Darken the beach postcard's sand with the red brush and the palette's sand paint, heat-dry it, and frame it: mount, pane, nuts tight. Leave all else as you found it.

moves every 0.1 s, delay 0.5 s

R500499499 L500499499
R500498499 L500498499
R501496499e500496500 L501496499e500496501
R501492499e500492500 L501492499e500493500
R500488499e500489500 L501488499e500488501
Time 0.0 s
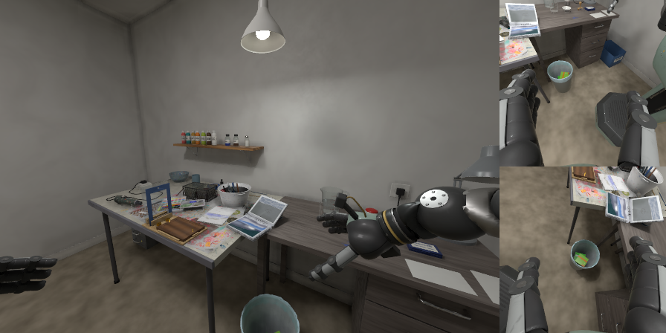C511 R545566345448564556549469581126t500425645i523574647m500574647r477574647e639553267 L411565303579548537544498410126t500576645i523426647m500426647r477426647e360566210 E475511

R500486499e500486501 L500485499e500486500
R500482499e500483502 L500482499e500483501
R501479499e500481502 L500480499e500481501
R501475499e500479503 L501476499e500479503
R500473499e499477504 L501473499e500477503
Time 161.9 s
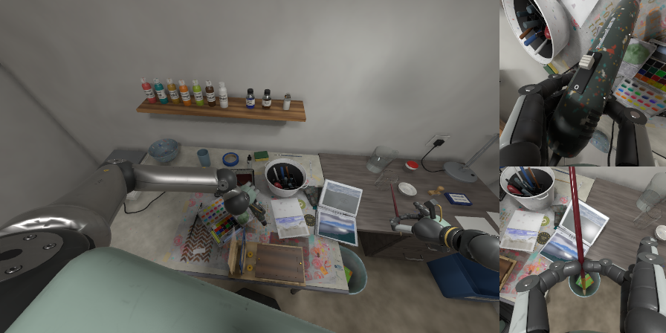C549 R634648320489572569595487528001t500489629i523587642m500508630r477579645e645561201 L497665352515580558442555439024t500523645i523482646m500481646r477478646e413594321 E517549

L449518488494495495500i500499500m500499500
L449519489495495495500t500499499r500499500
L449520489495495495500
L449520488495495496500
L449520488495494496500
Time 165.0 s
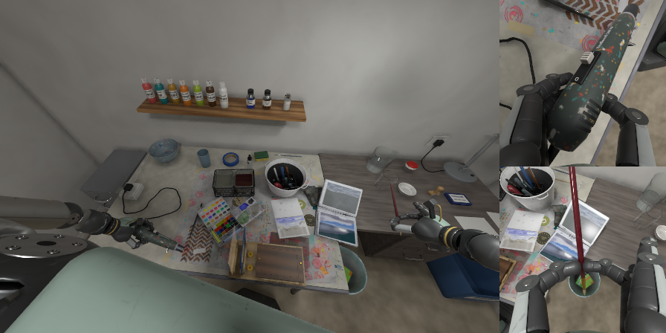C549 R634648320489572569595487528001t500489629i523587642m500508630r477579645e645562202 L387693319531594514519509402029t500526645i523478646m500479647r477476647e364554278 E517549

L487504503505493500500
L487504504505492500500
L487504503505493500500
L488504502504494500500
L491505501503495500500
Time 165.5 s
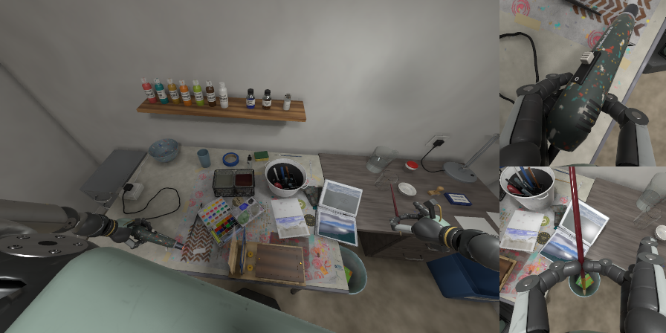C549 R634648320489572569595487528001t500489629i523587642m500508630r477579645e645562202 L384694320530593520525513404029t500526645i523478646m500479647r477476647e364555278 E517549

L494506501503497499500
L497507499
L499507499501499500500
L500507500
L499507499
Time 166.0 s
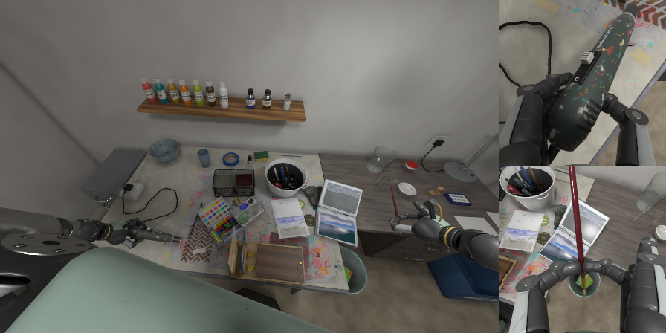C549 R634648320489572569595487528001t500489629i523587642m500508630r477579645e645562202 L376698322526591532538521410029t500526645i523478646m500479647r477476647e364558279 E517549

L498507498
L498508498
L497508499
L497508499t500498500i500501500
L497508498
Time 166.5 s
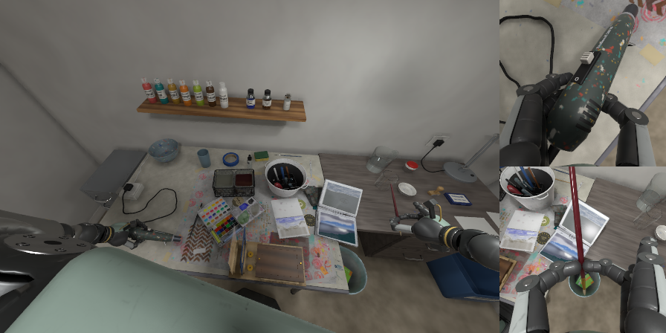C549 R634648320489572569595487528001t500489629i523587642m500508630r477579645e645562202 L375702323526591534539522411029t500526645i523478646m500479647r477476647e365563280 E517549

L497508498
L498508499
L499508499e504509506
L499509499
L499508501
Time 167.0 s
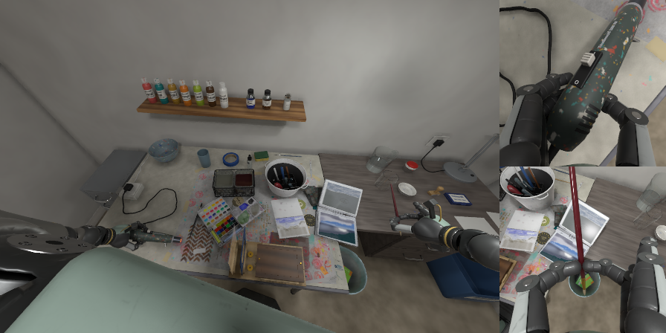C549 R634648320489572569595487528001t500489629i523587642m500508630r477579645e645562202 L374707322526590534539522411029t500525645i523479646m500479647r477476647e366568281 E517549

L498507497
L499505498
L500502499
hold
hold
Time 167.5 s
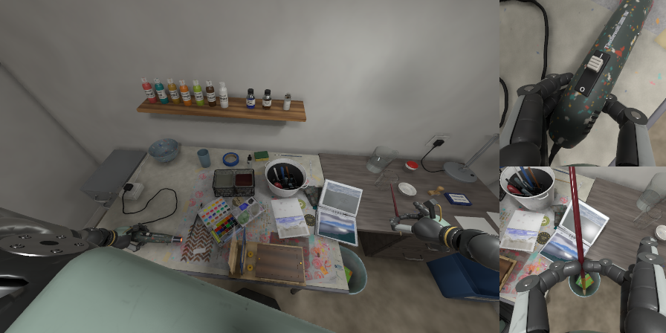C549 R634648320489572569595487528001t500489629i523587642m500508630r477579645e645562202 L373713322526590534539522411028t500525645i523479646m500479647r477476647e368574283 E517549

L500500500
Lt500501500i500497500m500498500r500499500
L500499499t500503500i500495500m500495500r500498500
Lt500504500i500494500m500495500r500497500
Lm500496500
Lt500503500i500498500
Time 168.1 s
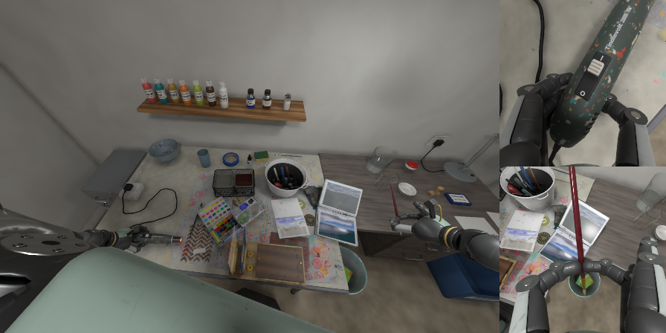C549 R634647320489572569595487528001t500489629i523587642m500508630r477579645e645562202 L373714322526590534539522411028t500525645i523479646m500479647r477476647e369575284 E517549

Lt500504500i500498500m500497500r500498500
Lt500508500i500495500m500495500r500495500
Lt500510500i500494500m500494500r500494500
Lt500510499i500495500
Lm500497500
